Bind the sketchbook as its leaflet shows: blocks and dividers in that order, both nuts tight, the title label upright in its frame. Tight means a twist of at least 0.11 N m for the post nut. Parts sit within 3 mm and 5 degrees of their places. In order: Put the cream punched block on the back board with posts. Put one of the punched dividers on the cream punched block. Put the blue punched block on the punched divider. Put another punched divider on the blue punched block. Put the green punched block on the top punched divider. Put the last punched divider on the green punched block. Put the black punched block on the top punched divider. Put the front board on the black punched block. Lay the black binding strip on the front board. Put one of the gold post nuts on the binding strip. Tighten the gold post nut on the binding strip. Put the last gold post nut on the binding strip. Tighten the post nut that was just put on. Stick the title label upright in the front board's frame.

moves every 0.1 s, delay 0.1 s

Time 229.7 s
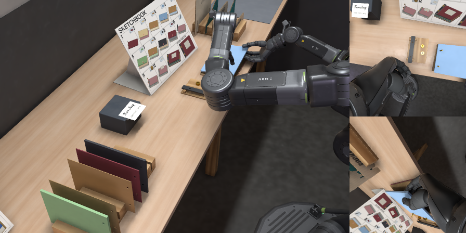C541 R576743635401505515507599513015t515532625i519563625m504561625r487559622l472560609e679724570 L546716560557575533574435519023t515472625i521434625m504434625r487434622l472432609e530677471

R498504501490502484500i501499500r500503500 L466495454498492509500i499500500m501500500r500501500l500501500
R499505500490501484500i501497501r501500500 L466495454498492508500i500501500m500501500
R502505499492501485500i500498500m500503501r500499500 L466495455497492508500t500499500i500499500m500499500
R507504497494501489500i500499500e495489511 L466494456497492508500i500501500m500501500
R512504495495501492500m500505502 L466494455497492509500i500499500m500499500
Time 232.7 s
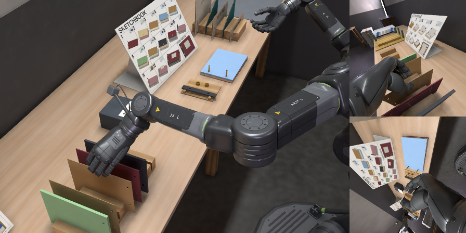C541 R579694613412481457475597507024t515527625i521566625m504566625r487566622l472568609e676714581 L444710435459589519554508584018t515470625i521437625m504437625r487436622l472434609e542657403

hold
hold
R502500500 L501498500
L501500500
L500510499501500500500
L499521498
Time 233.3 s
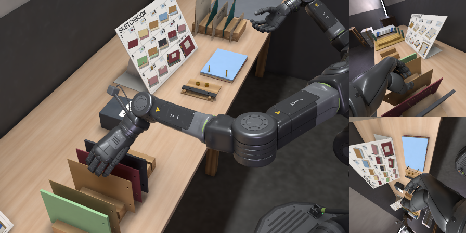C541 R579693613412480457475596507024t515527625i521566625m504566625r487566622l472568609e676715581 L444711435459589519554508584018t515470625i521437625m504437625r487436622l472434609e542657403

L500525498
L501522500t500497500i500502500m500502500r500503500l500504500
L501514499t500494500i500504500m500505500r500505500l500506500
L500504498i500504500r500505500l500506500
Lt500494500i500505500m500505500r500506500l500506500
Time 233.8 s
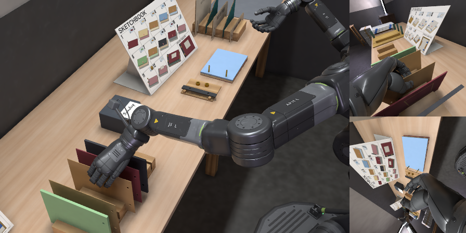C541 R579693613412480457475596507024t515527625i521566625m504566625r487566622l472568609e676715581 L443721434459589519554507584011t515466625i521439625m504440625r487440622l472438609e541659404

Lt500495500i500505500m500505500r500506500l500506500
Lt500495500i500505500m500505500r500506500l501506500
L501498500t500495500i500505500m500505500r500505500
Lt500498499i500505500m500504500
Lt501487495i499506498m500502499r500503500l500502500
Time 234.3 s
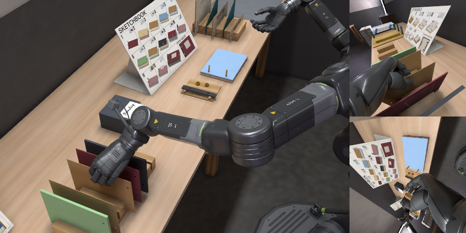C541 R579693613412480457475596507024t515527625i521566625m504566625r487566622l472568609e677715581 L443721434459589519554507584000t515460625i521445626m504447625r487448622l473447610e541659404

Lt503475489i499511494m500504497
Lt504467483i499516492m500506496
L502498500i499516492
L502497501t503470484i497517492m501507496r500501500l500501500
Lt502470485i496518491
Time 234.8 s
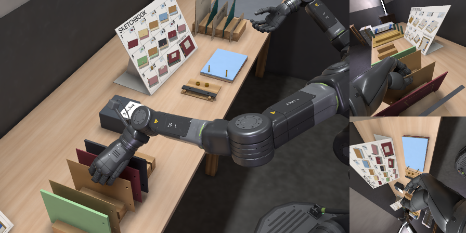C541 R579693613412480457475596507024t515527625i521566625m504566625r487566622l472568609e677715581 L443721434459589519554507584000t517457624i523445626m503448625r487450622l473448610e541659405

Lt502471485r501506497
Lr501505497
hold
L501490500
R501499500 L501478500
L502463500
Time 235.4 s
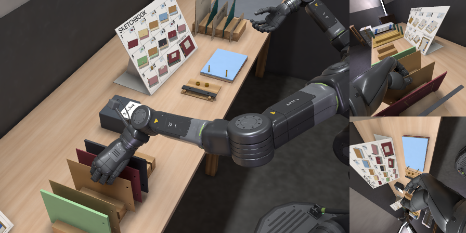C541 R579693613412480457475596507024t515527625i521566625m504566625r487566622l472568609e676715581 L443720434459589519555507583000t516457624i517446625m504448624r487451622l473449610e541659404

L502450500t501471485i503518492
L502443501
L502442501
L504444505501501499500t498472485
L509448513502502498500
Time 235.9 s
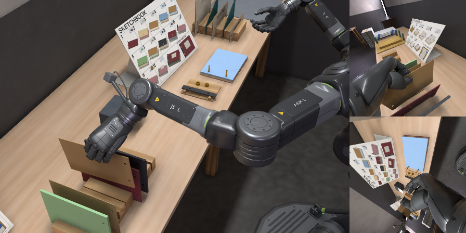C541 R579693613412480457475596507024t515527625i521566625m504566625r487566622l472568609e676715581 L443696434459589519554507584000t518456624i521445625m505448624r487452621l473449610e543655402

L516461524504504495500
L524477535506506493500
L529490543508508491500
L531497546508508490500t497472486r501502500
L532499546508508490500
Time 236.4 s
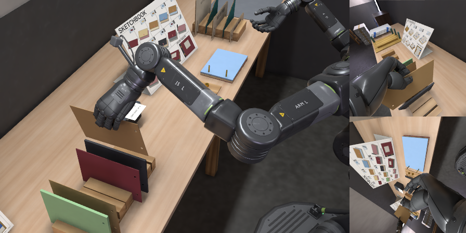C541 R579693613412480457475596507024t515527625i521566625m504566625r487566622l472568609e676715581 L453679448470591530561495579000t518456624i521445625m505448624r487452621l473449610e541656404

L531500545508508491500
L531501546508509491500
Re501500500 L531501545508509490500t496473486r500501499e493500510
L532501546509508490500
L531500545509508491500
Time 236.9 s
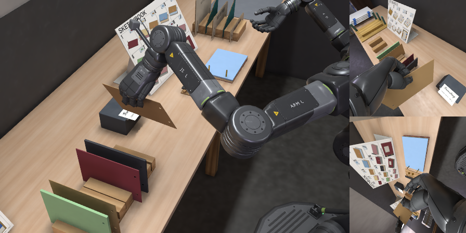C541 R578693613412480457475596507024t515527625i521566625m504566625r487566622l472568609e676715581 L469680473491589545570473567000t518456624i521445625m505448624r488452622l473449610e538657409

L532502546508508490500t495473486r501503498
L531501546508509490500
L531501545508508491500
L532501546508508491500i499520491r500502499
L532501546508508490500
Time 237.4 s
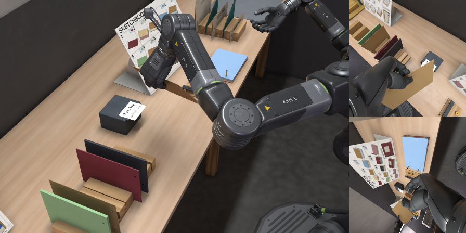C541 R578693613412480457475596507024t515527625i521566625m504566625r487566622l472568609e677714581 L486681497513581558572452551000t518456624i521445625m505448624r488452621l473449610e533659417

L531501546508509490500
L531502546508509491500t495473486i501522490m500507497
L531502546508508491500e493506523
L531501545508508491500e493505526
L531501545508508491500e494508527
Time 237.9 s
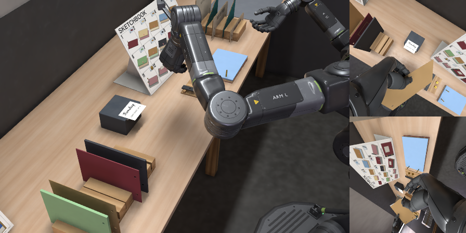C541 R578693613412480457475596507024t515527625i521566625m504566625r487566622l472568609e677714581 L503682521535568564568434532000t517456624i520445626m504448625r488452621l473449610e529662430

L531502545508508491500i499520490e495510528
L532501547508508490500e496509530
L532501547508508490500t494472485i498519491
L531502546508508491500i496516493
L532503546508508491500i495514493
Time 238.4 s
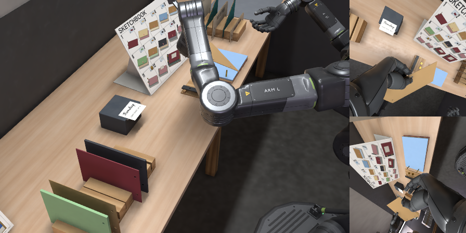C541 R578693613412480457475596507024t515527625i521566625m504566625r487566622l472568609e677714581 L519682546555551566559420513000t516458624i525447625m504448625r487450622l473449610e526667446

L532502545508508491500
L532501546509508491500t498472485i500519491
L532502546508508491500
L529502541507507492500
L523501533506505493500t499472486i501520491
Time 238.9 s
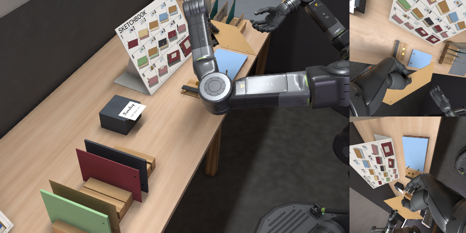C541 R579693613412480457475596507024t515527625i521566625m504566625r487566622l472568609e677715581 L534683568570533563546412495000t513457624i519445625m504448625r487450622l473449610e528674465

L515501521504503496500
L508500510502501498500
hold
L501499500501500500500t500471485i499518491
hold
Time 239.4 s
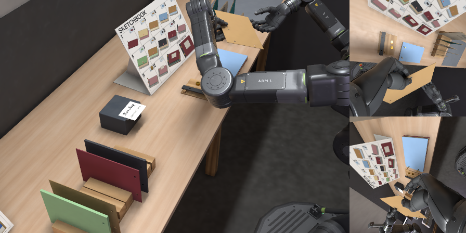C541 R579693613412480457475596507024t515527625i521566625m504566625r487566622l472568609e677715581 L543684581577522560538409485000t513458624i520446625m504448625r487450622l473449610e531677474

Lt500471485i498517492
Lt501470485i496514494
Li495511495l500501499
hold
Lt503471485i498516492
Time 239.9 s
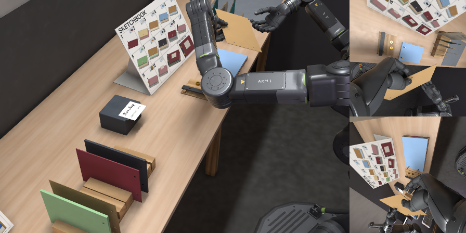C541 R579693613412480457475596507024t515527625i521566625m504566625r487566622l472568609e677715581 L543684581577522560538409485000t512458624i522446625m504448625r487449622l473449609e531677474

hold
L501499498
Lt503470485i496514493
hold
L501498499
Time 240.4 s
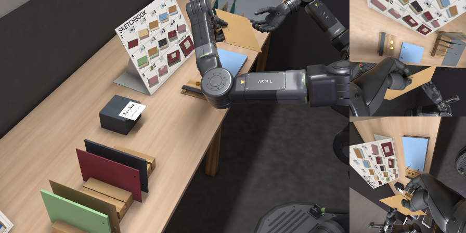C541 R579693613412480457475596507024t515527625i521566625m504566625r487566622l472568609e677715581 L543684580577522560538409485000t513458624i524447625m504448625r487449622l472450609e531677474

hold
R500499499501500501500 Lt504470485i496515493
R497500497504501505500
R493501494507502509500
R491501492508503512500
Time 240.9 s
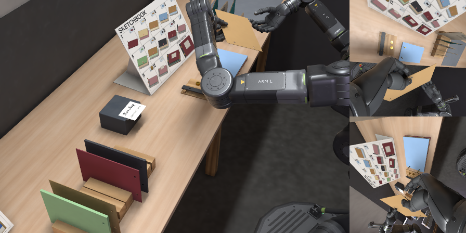C541 R578693613412479457472595510024t515527625i521566625m504566625r487566622l472568609e677715580 L543684580577522560538409485000t513458624i523447625m504448625r487449622l472450609e531677474

R490500492508503512500t500501500e494513482 Lt505470485i497516492
R489499492506502509500
R487497492504501506500i500499500m500499500r500499500l500499500e494504494
R487495492502501503500e496499500 Lt506470485i500518492e499497500
R487494492t500504500i500497500m500498500r500497500l500497500e497496504
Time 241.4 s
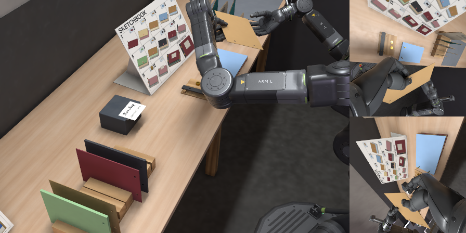C541 R573693609415469457457588522023t515528625i521566625m504566625r487566622l472568609e674721573 L543684580577522560538409484000t513458624i519446625m504448625r487450622l472450609e531677474

R492496495t500506500i500495500m500495500r500495500l500495500e498496504
R497500498500500500500t500506500i500495500r500494500l500494500
Rt500506500i500495500m500495500r500494500l501494500
Rt500506500i500495500m500495500r500494500l501494500
Rt500505500i500495500m500495500r500494500l500494500
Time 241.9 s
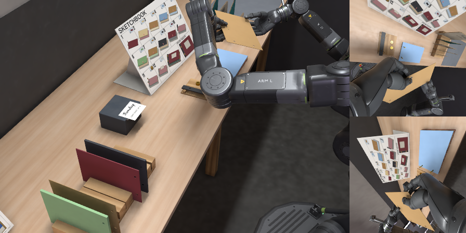C541 R568692607415468457456587523011t515535625i521560625m504561625r487559622l472561609e674720574 L543684580577522560538409485000t514458624i521447625m504448625r487450622l472450609e530676474

Rt500506500i500495500m500495500r500494500l500495500
Rt500505500i500494500m500495500r500495500l500495500
Rt500502500i500499500m500495500
Rt501508497i500495498m500499499r500497500l500497500
Rt502520491i499489495m500498498
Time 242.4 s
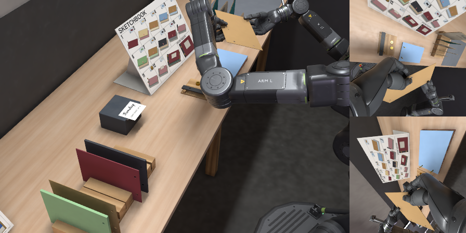C541 R568692607415468457456587523000t515540626i521555627m504553625r487551622l472553609e674720574 L543684580577522560538409484000t514458624i521447625m504448625r487450622l472450609e530676473

R502499500t504530485i499483492m501495496
Rt504531484i498481491m501493496 Lt506470485i498517492
Rt503530485i497480491r501495498l500499500
hold
Rt500530484 Li495514493r501506497
